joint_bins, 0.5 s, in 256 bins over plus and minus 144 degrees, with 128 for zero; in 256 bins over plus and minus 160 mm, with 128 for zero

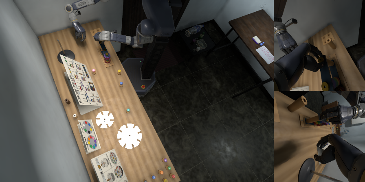R joints 6 72 -78 25 117 -87 -147, 584 -7 134, 25 43 -86, -86 50 0, 32, tips 15 23 124, 24 70 125, 6 71 126, -10 40 66, -22 39 60. L joints 101 -28 -103 111 3 -97 -57, 400 23 138, 0 0 -100, -55 84 0, 16, tips 16 -30 124, 24 -61 126, 6 -62 126, -10 -42 56, -22 -42 51. Torso joints 652. Base. Camera 304 948 1393, -14 -34 -93, -99 6 13

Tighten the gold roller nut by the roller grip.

128 128 128 128 128 128 128 86 128 128 128 128 128 128 128 128 128 128 128 128 128 128 128 129 128 128 128 128 127 126 4 129 131 129 128 126 129 128 127 128 128 128 128 128 128 128 128 128 128 128
